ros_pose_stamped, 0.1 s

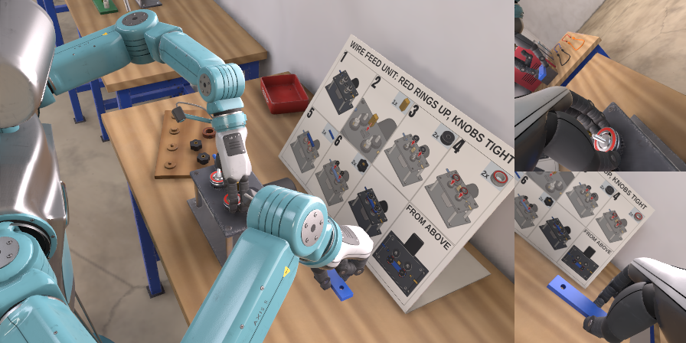R 545 -368 192, 0 5 -100, 100 5 0, 6, tips 15 33 124, 16 62 125, 7 45 63. L 489 -86 120, 0 -1 -100, 3 100 -1, 28, tips 16 -24 124, 24 -68 125, 7 -68 125. Base. Camera 263 -729 773, 30 70 -65, 93 -38 2
right_pose: {position: {x: 0.5449, y: -0.3682, z: 0.1918}, orientation: {x: -0.688, y: -0.725, z: -0.020, w: 0.019}}
right_gripper: {position: 0.0056}
right_thumb: {thumb_x: 0.0153, thumb_y: 0.0327, thumb_z: 0.1241}
right_index: {index_x: 0.0157, index_y: 0.0618, index_z: 0.1250}
right_middle: {middle_x: 0.0066, middle_y: 0.0448, middle_z: 0.0629}
left_pose: {position: {x: 0.4893, y: -0.0858, z: 0.1200}, orientation: {x: 0.016, y: 1.000, z: -0.003, w: 0.002}}
left_gripper: {position: 0.0285}
left_thumb: {thumb_x: 0.0158, thumb_y: -0.0244, thumb_z: 0.1242}
left_index: {index_x: 0.0239, index_y: -0.0679, index_z: 0.1252}
left_middle: {middle_x: 0.0068, middle_y: -0.0677, middle_z: 0.1249}
base: {forward: 0.0000, left: 0.0000, turn_left: 0.000}

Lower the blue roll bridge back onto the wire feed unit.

right_pose: {position: {x: 0.5453, y: -0.3685, z: 0.1916}, orientation: {x: -0.689, y: -0.724, z: -0.020, w: 0.019}}
right_gripper: {position: 0.0000}
right_thumb: {thumb_x: 0.0174, thumb_y: 0.0510, thumb_z: 0.1182}
right_index: {index_x: 0.0184, index_y: 0.0449, index_z: 0.1190}
right_middle: {middle_x: 0.0066, middle_y: 0.0449, middle_z: 0.0629}
left_pose: {position: {x: 0.4906, y: -0.0856, z: 0.1196}, orientation: {x: 0.014, y: 1.000, z: 0.000, w: 0.002}}
left_gripper: {position: 0.0308}
left_thumb: {thumb_x: 0.0157, thumb_y: -0.0227, thumb_z: 0.1244}
left_index: {index_x: 0.0239, index_y: -0.0697, index_z: 0.1253}
left_middle: {middle_x: 0.0067, middle_y: -0.0694, middle_z: 0.1251}
base: {forward: 0.0002, left: -0.0001, turn_left: 0.000}
